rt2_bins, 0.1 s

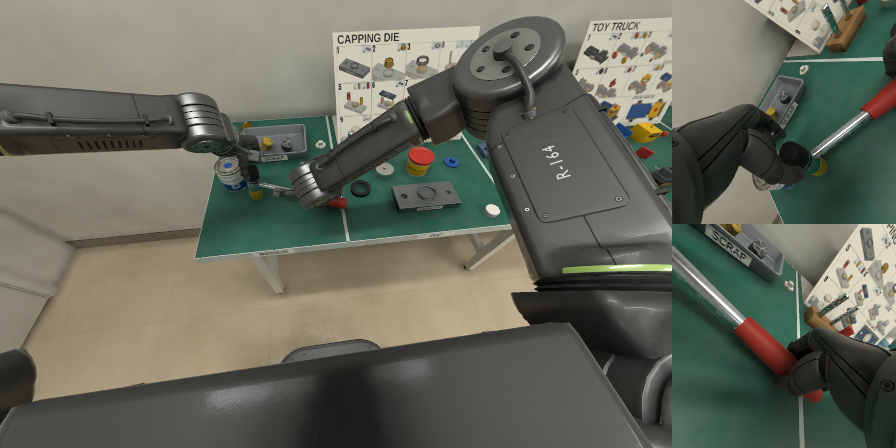R 505 -28 13, -1 -1 -100, 94 -35 0, 1, tips 13 34 103, 19 47 104, 5 47 104, -9 37 47, -18 35 43. L 563 140 107, 3 13 -99, -95 31 1, 31, tips 12 -10 105, 12 -69 106, 5 -37 62, -9 -34 56, -18 -33 50. Base. Camera 124 -8 494, 54 -7 -84, -13 -99 0

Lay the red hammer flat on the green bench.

0 128 128 128 128 128 128 255 128 128 128 128 128 128 128 128 128 128 128 128 128 128 128 128 128 126 128 128 128 159 128 128 128 128 128 128 128 128 128 128 128 128 128 128 128 128 128 128
